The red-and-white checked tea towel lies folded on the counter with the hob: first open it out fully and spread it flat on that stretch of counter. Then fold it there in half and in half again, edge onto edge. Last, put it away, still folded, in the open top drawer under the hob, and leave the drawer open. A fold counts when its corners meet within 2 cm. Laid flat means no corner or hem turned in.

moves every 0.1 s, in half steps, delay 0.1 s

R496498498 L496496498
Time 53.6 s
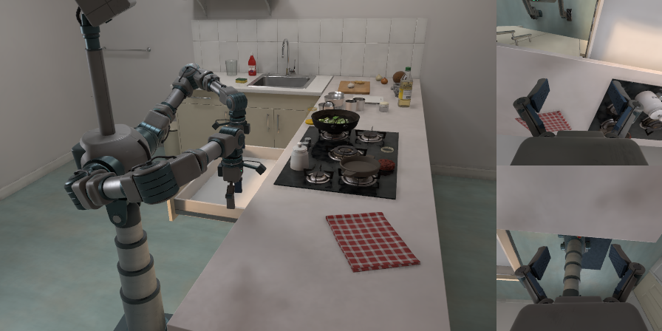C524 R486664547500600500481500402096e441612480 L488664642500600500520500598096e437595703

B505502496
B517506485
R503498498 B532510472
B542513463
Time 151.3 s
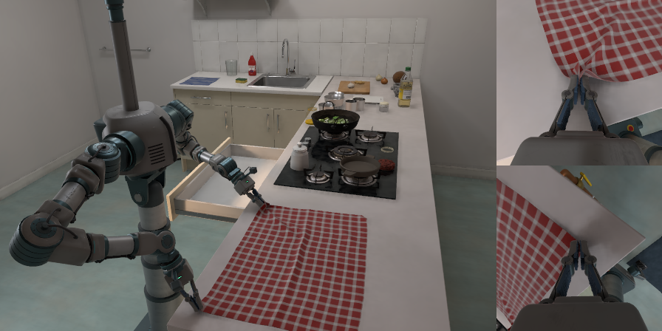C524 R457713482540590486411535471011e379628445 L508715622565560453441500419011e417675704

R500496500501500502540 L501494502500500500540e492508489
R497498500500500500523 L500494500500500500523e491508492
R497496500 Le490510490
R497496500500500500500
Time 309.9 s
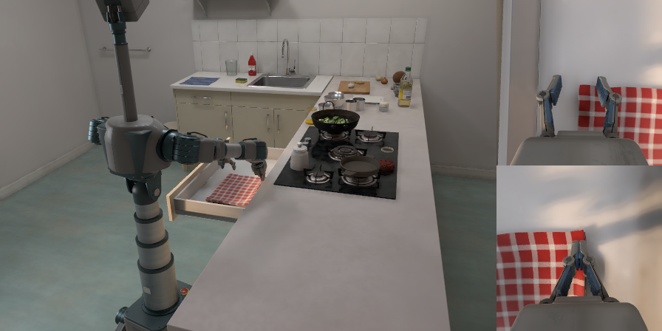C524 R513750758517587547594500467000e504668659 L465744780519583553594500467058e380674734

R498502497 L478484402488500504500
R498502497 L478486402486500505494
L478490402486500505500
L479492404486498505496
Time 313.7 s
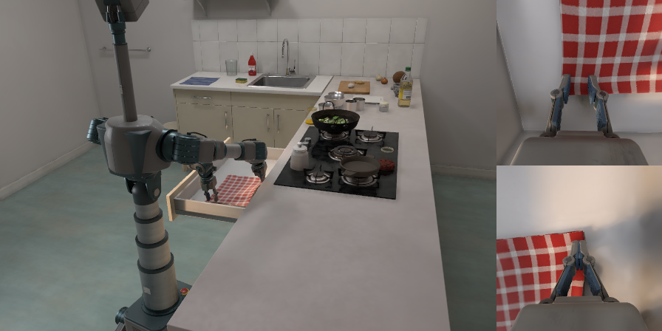C524 R513751758516587547594500467000e504669659 L448747707509597524594500467031e373686731

L510470574510500497510
L512474593512500496500e491464524
L515474601514500495506
L514478604514500495500
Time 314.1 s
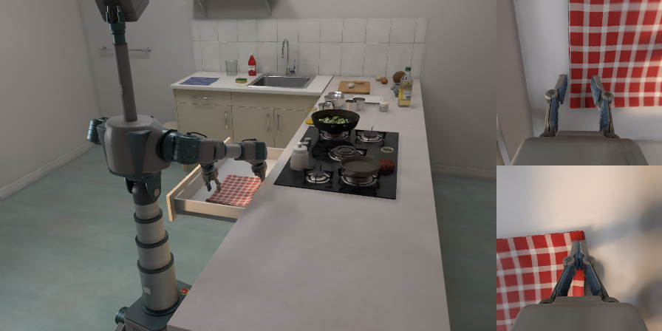C524 R513751758516587547594500467000e504669659 L452742726511594532594500467047e371679736

L516482603514500495506
L518486606514500495500
L520492605514500495506
L521498603514500495500
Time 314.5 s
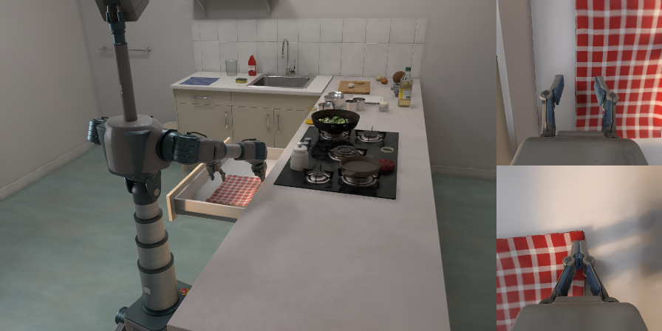C524 R513751758517587547594500467000e504669659 L456740746513591540594501467055e371675738

L523500602514500495506
L526504603512500493500
L526508600512500493506
L526510600515500494500
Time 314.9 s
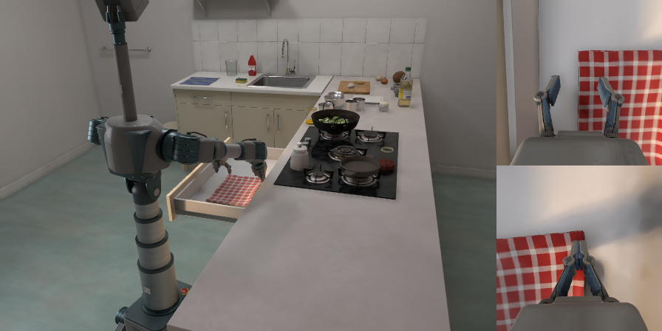C524 R513751758517587547594500467000e504669659 L462741769516587548595501468067e376674736

L524508594515502494500
L514502557
L503498518
hold
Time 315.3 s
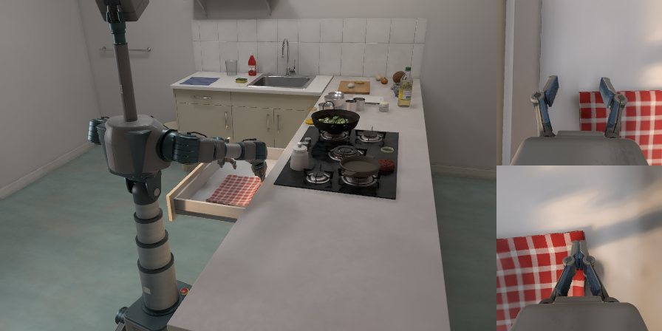C524 R513751758516587547594500467000e504669659 L466743784519582553594500467070e383674733

hold
hold
hold
R496480498 L499478496
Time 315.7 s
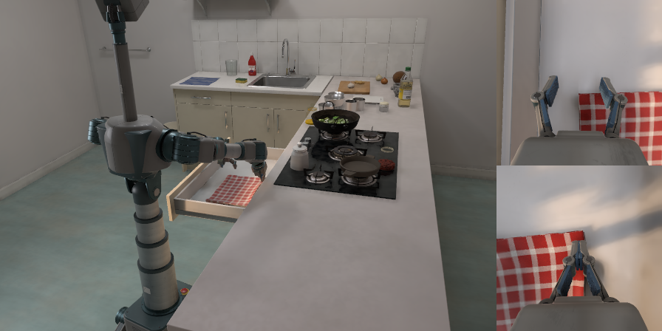C524 R513751758516587547594500467000e504669659 L466743784519582554594500467070e382674733

R492458496 L500458493
R488444494 L497448490
R482444489500500500510 L493450488
R477440482 L492448486498498501500
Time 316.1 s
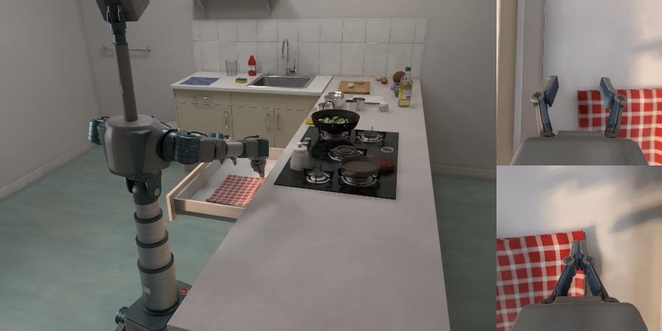C524 R511741756517587547594500467002e508663656 L466734783519582554594500467070e379670736

R472432476500500500521 L490446483496498501500
R467424469e526454478 L490442483494500502500
R462418466500500500518 L490438480492500503500e492464513
R460416462 L489436478492500503500
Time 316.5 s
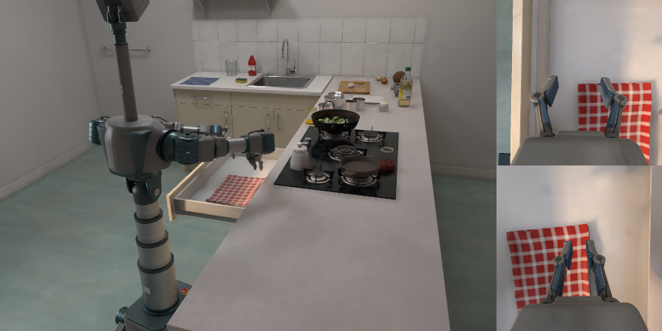C524 R504724749517586548594499467036e514653650 L465721779517585550594500467070e376664740

R459414461498500501517 L488434477492500503500
R459416461 L486436478492500503500
R458416464498500501516 L487434479494500502500
R458416464 L489436478494500502500
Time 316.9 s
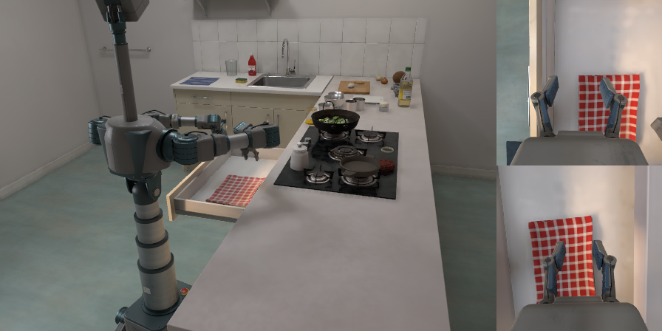C524 R496706741517586547594500467060e518644644 L462707774516587547594500467070e373657743

R462422466 L489440478494500502500
R475450479 L492460486
R488480491
L498498501498500501500
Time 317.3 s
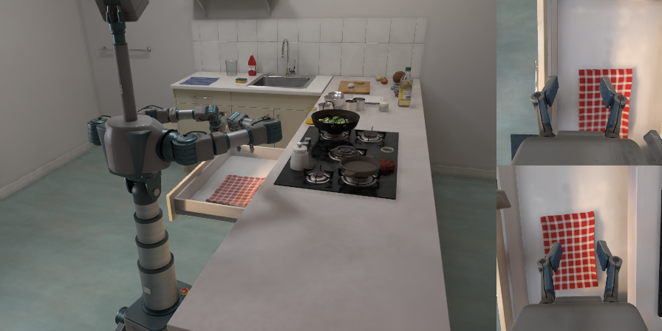C524 R492698737517587547594500467060e520639641 L461700772516588545594500467070e372653744

R498498501
hold
hold
hold
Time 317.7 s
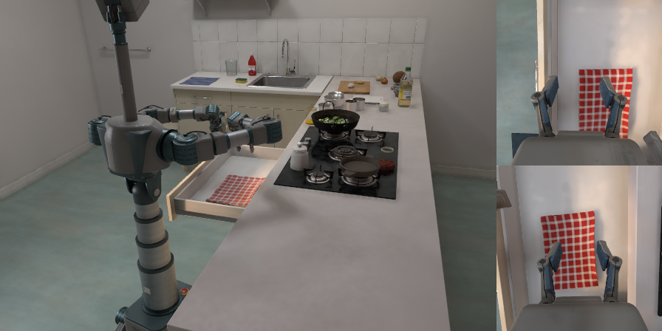C524 R492698737517587547594500467060e519639641 L462701772515588544594500467070e373653744

L496496498
hold
hold
hold
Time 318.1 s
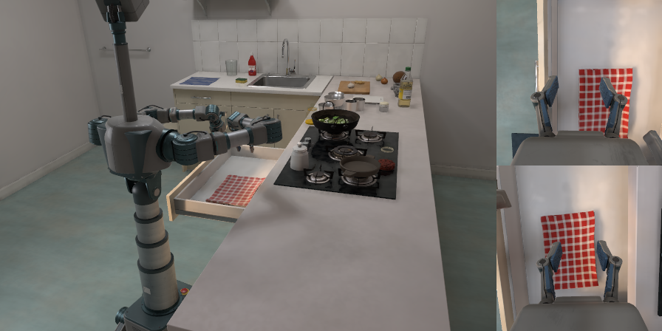C524 R492698737516587547594500467060e519639641 L461700772515588544594500467070e373653744

hold
hold
hold
